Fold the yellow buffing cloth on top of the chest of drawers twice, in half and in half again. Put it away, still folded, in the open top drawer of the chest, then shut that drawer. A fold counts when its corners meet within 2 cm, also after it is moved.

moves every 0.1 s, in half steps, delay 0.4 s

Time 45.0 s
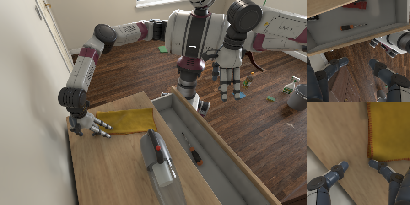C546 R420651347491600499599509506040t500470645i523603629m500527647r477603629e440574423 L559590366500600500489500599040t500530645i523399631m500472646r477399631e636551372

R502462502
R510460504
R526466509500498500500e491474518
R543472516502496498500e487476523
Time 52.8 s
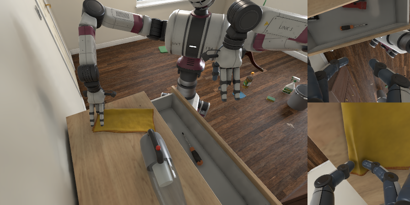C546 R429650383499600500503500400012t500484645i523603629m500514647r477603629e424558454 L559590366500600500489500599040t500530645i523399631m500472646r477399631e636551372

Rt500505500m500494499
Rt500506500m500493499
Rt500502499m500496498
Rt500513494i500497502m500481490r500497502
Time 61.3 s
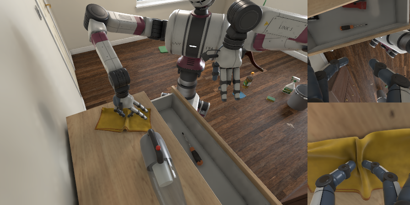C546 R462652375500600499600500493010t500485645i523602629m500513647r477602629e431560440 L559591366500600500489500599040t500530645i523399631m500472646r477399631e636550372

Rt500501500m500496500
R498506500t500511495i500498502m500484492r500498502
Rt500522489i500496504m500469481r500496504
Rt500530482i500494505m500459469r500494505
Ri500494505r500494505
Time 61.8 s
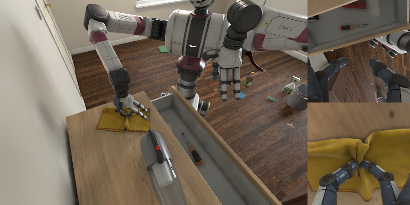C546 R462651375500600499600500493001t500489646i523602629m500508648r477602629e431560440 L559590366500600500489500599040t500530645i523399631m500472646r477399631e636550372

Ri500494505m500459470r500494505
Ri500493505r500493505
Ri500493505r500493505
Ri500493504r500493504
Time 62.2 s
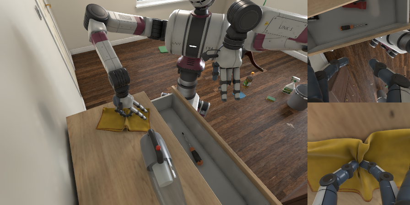C546 R462652375500600499600500493000t500490645i523597634m500508647r477597634e431560440 L559591366500600500489500599040t500530645i523399631m500472646r477399631e636550372

Ri500493504r500493504
R500492500502500500500i500494503r500494504
R500476500508500500500i500494503r500494503
R500460500510500500500i500494503r500496502
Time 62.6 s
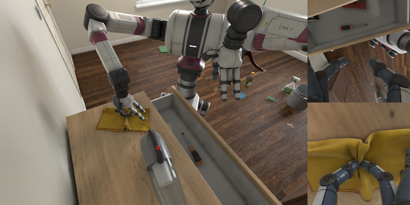C546 R462652375500600499600500493000t500490645i523589640m500508647r477589640e431560440 L559590366500600500489500599040t500530645i523399631m500472646r477399631e636550372

R502454500510500502500i500495503r500498501
R502462498510500502500i500496502r500498501
R500480498
Ri500499500
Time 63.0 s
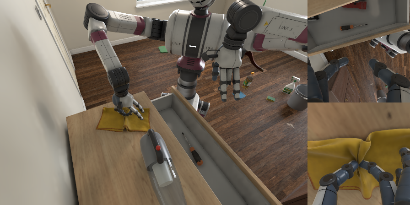C546 R462648375500600503600501493000t500490645i523582643m500508647r477582643e431559440 L559591366500600500489500599040t500530645i523399631m500472646r477399631e636550372

hold
Rr500499500
hold
R500492500502500500500r500498500
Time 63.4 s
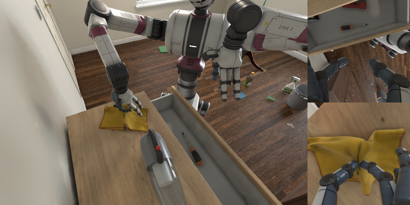C546 R462642375499600508600502493000t500490645i523578645m500508647r477580644e434555439 L559591366500600500489500599040t500530645i523399631m500472646r477399631e636550372

R500472500506500500500
R502452498510500500500e510488494
R506438498512500502500
R510432498512500502500
R514426497512500501500
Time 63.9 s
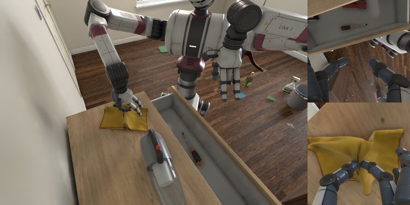C546 R462640375499600509600502493000t500490645i523578645m500508647r477578645e434555439 L559591366500600500489500599040t500530645i523399631m500472646r477399631e636550372

R520426497512500501500
R526426495510500502500
R534434495510500502500e531478483
R546450494508502500500
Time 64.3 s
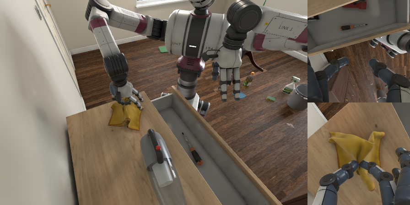C546 R464625375498598518600503493000t500490645i523578645m500508647r477577645e439549437 L559591366500600500489500599040t500530645i523399631m500472646r477399631e636550372

R558470494
R566488493502500500500
R570498493
R568502493
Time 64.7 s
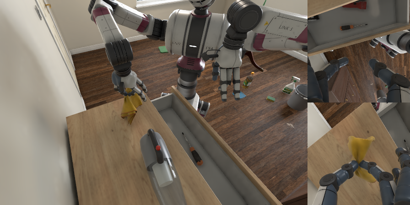C546 R471611374497597525600505493000t500490645i523578645m500508647r477577645e445544433 L559590366500600500489500599040t500530645i523399631m500472646r477399631e636550372

R564502495
R554502494e525502479
R530506497
R494512500500500496500
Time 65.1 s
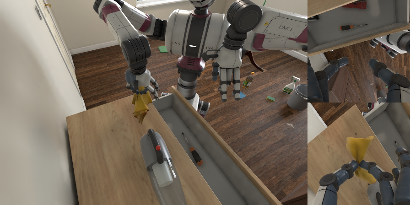C546 R484609373497597526600505493000t500490645i523578645m500508647r477577645e451542430 L559591366500600500489500599040t500530645i523399631m500472646r477399631e636550372

R464516502500500494500
R448520504498500492500
R444522504498500492500
R444522502498500492500
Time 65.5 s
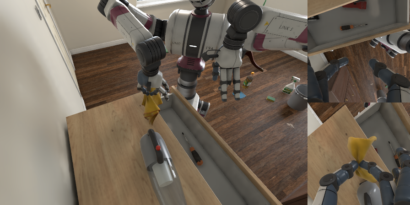C546 R493610372497597526600505493000t500490645i523578645m500508647r477577645e457541425 L559591366500600500489500599040t500530645i523399631m500472646r477399631e636550372

R444522502500500492500
R446524504500500492500
R448530504498500490500e461530520
R448538504497500486500e455540522
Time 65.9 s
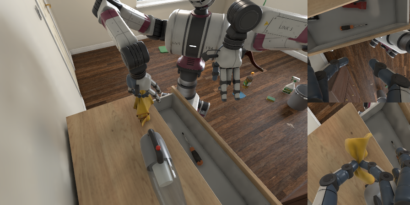C546 R482615372503597525600499494000t500490645i523578645m500508647r477577645e449544429 L559591366500600500489500599040t500530645i523399631m500472646r477399631e636550372

R448546504497500480500
R452548502497500478500t500528483
R454550504497500476500
R454552502497500476500
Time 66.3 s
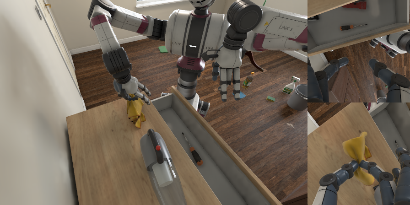C546 R471621373510596524599491493000t500490645i523578645m500508647r477577645e442550433 L559591366500600500489500599040t500530645i523399631m500472646r477399631e636550372

R452552502495500476500
R452552504495500476500
R456548504497502476500
R462542502499502474500
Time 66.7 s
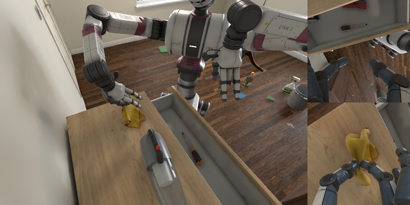C546 R461631374526594522596474494000t500491645i523578645m500508647r477577645e433559437 L559591366500600500489500599040t500530645i523399631m500472646r477399631e636550372

R466536501497500474500
R470530501497500474500
R478522501499500480500
R490512502
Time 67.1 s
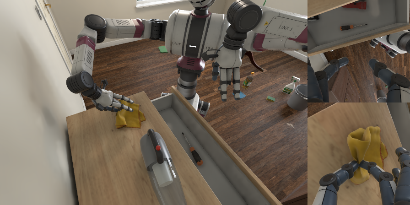C546 R451641374544588520590457494000t500491645i523578645m500508647r477577645e427570440 L559590366500600500489500599040t500530645i523399631m500472646r477399631e636550372

hold
hold
hold
hold
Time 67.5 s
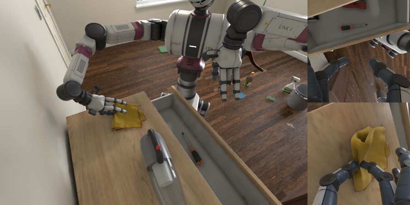C546 R446647375558580519581442495000t500491645i523578645m500508647r477577645e426580439 L559591366500600500489500599040t500530645i523399631m500472646r477399631e636550372

L488508503500516498500t500495500i500498498m500505500r500498498e488486503
R500500500 L476518507500534496500e474484501
L459530512500556492500t500498500m500501500e454496490
L447540516498574490500t500494499i500499499m500509498r500499499e437512479
L439546517496588490500t500499500i500498498m500502500r500498498e425520477
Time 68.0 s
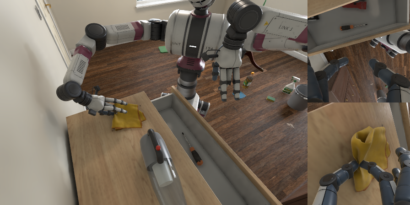C546 R446647375557580519582443495000t500491645i523578645m500508647r477577645e426579439 L559591366500600500489500599040t500530645i523399631m500472646r477399631e636550372

L435548521494594490500t500494498i500498498m500507498r500498498e421522481
L433550521492594490500t500501500i500496496m500498501r500496496e427522485
L433550521490594492500e430522489
L435548521488596494500t500502501i500497497e438524491
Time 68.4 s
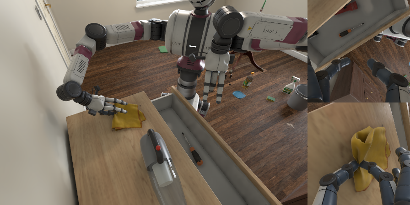C546 R446647375557580519582443495000t500491645i523578645m500508647r477577645e426579439 L551596368505600498527500596031t500526645i523400632m500477646r477400632e627549370

L437548523488596496500e444526494
L437550521488596499500e456528494
L437552519488596501500i500497498e464530495
L437552517488592503500e470534493
